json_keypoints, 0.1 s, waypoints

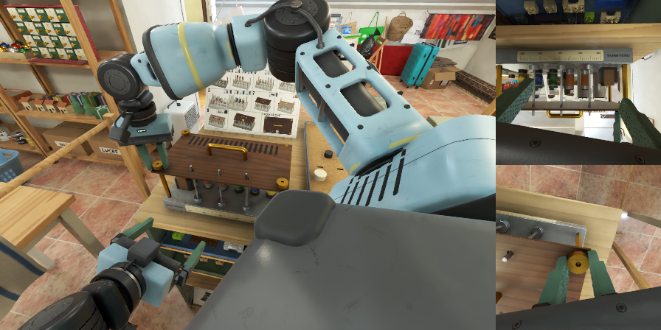R 570 -266 1005, -1 1 -100, 69 73 0, 26. L 411 -170 954, 33 -83 -45, 94 26 20, 110. Base. Head -55 40. Camera 158 -70 1333, 44 -63 -64, -82 -57 0
{"right": {"points": [571.0, -266.7, 1125.1, 554.1, -282.5, 1005.2, 585.8, -249.1, 1005.2]}, "left": {"points": [372.0, -70.1, 1008.8, 472.6, -152.6, 967.7, 350.0, -186.6, 941.3]}, "base": [0.0, 0.0, 0.000], "head": [-0.959, 0.697]}

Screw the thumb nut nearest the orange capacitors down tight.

{"right": {"points": [571.0, -265.7, 1126.0, 550.3, -273.6, 1006.1, 589.6, -257.7, 1005.8]}, "left": {"points": [372.4, -69.6, 1009.6, 473.1, -152.1, 968.5, 350.4, -186.1, 942.0]}, "base": [-0.2, -0.5, 0.000], "head": [-0.946, 0.695]}
